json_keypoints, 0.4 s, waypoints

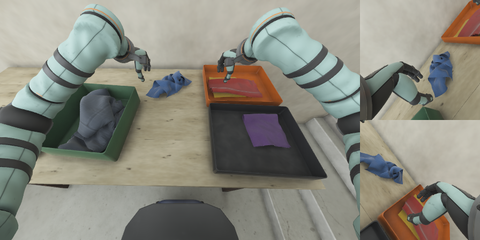R 609 -160 963, 9 2 -100, 98 17 9, 43, tips 13 11 104, 18 67 105, 3 67 105. L 610 132 966, 9 -2 -100, -98 17 -9, 44, tips 13 -11 104, 18 -67 105, 3 -67 105. Base. Head 0 40. Camera 213 2 1238, 57 0 -83, 0 -100 0
{"right": {"points": [598.0, -161.8, 1082.2, 577.6, -165.1, 959.8, 639.7, -154.3, 965.6], "thumb": [12.7, 11.4, 104.5], "index": [18.0, 67.3, 105.0], "middle": [3.3, 67.4, 105.1]}, "left": {"points": [599.2, 134.3, 1086.0, 578.3, 137.7, 963.6, 640.9, 126.5, 969.3], "thumb": [12.7, -11.0, 104.3], "index": [17.7, -67.5, 104.9], "middle": [3.0, -67.4, 105.3]}, "base": [0.0, 0.0, 0.000], "head": [0.000, 0.699]}

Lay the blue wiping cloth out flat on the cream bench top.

{"right": {"points": [598.3, -163.4, 1081.7, 577.8, -166.5, 959.4, 640.1, -155.7, 965.1], "thumb": [12.8, 11.7, 104.5], "index": [17.9, 67.0, 105.0], "middle": [3.3, 67.0, 105.1]}, "left": {"points": [598.8, 132.6, 1086.0, 578.7, 136.7, 963.6, 641.0, 125.0, 969.5], "thumb": [12.8, -10.8, 104.3], "index": [17.7, -67.6, 104.9]}, "base": [-1.7, 45.0, 0.000]}
